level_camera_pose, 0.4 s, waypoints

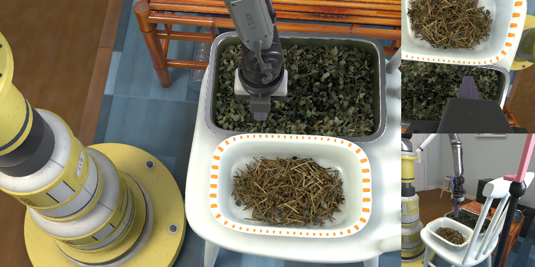R 21 958 408, 0 100 0, -100 0 8, 0. Camera 1494, -8 93 36, 100 9 0
R505739352500600500400500508000

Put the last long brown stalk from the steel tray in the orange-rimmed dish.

R505748352500600500401500513015
